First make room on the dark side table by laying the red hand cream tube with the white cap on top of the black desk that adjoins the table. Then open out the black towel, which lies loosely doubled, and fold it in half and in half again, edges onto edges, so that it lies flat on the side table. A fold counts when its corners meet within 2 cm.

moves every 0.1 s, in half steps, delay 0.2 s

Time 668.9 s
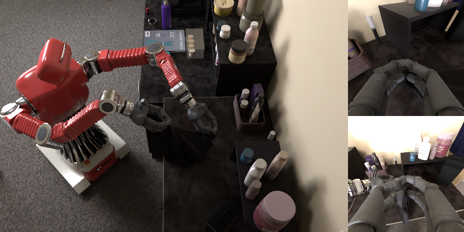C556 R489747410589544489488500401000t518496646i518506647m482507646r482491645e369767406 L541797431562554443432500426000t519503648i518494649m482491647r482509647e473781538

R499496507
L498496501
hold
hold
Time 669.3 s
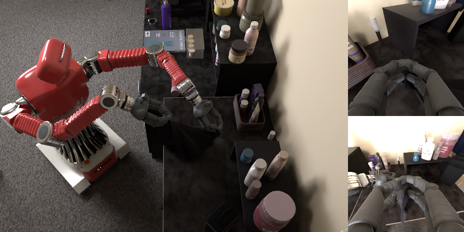C556 R489746415589544490489500401000t518496646i518506647m482507646r482491645e370767407 L546796432560555442431499428000t519503648i518494649m482491647r482509647e473781537

hold
hold
hold
hold
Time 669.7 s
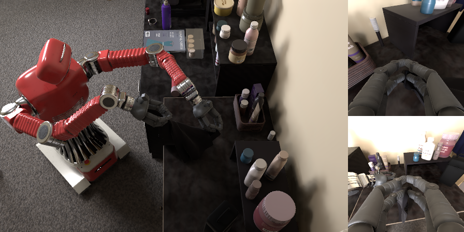C556 R489746415589544490489500401000t518496646i518506647m482507646r482491645e370767408 L546796433560554442431499428000t519503648i518494649m482491647r482509647e473781538

hold
hold
hold
hold
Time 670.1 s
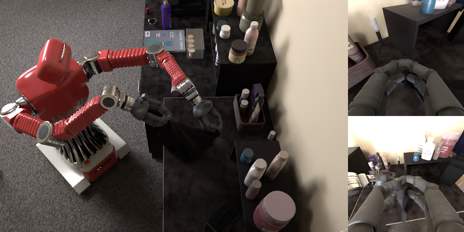C556 R489746415589544490489500401000t518496646i518506647m482507646r482491645e370767408 L546796433561554442431499428000t519503648i518494649m482491647r482509647e473781538

hold
hold
hold
hold
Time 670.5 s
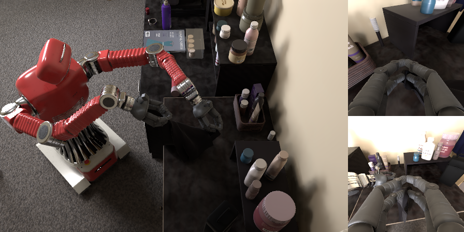C556 R489746415589544490489500401000t518496646i518506647m482507646r482491645e370767408 L546796433561554442431499428000t519503648i518494649m482491647r482509647e473781538

hold
hold
hold
hold
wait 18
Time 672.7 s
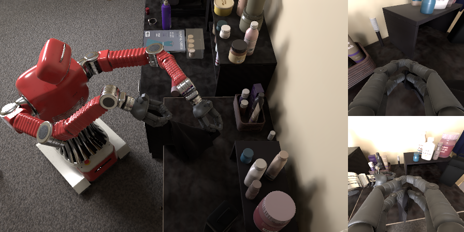C556 R489746415589544490489500401000t518496646i518506647m482507646r482491645e370767407 L546796433561554442431499428000t519503648i518494649m482491647r482509647e473781538

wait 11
R512504497 L508502503
R526512490 L518508505e500500496
R533520485 L524512504
R528520480 L521508503
R518526474 L512510503
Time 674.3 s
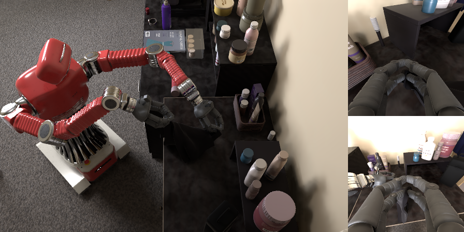C556 R492748413589544490489500401000t518496646i518506647m482507646r482491645e372767410 L548797433560555442431499428000t519503648i518494649m482491647r482509647e473781537

R510534471499502498500 L506516504
R509542463 L506518504
R509540463499502498500 L505518506
R509536463 L505516506
